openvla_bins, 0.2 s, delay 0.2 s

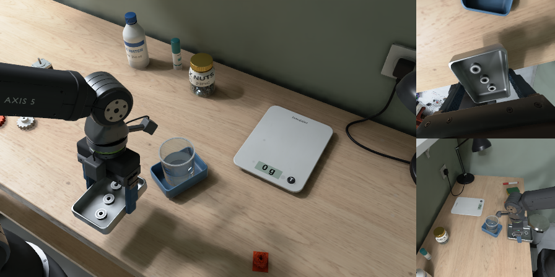R -191 111 788, -11 78 61, 85 39 -35, 89. Camera 759, -2 -64 -77

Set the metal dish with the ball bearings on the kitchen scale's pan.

155 112 118 128 128 128 183
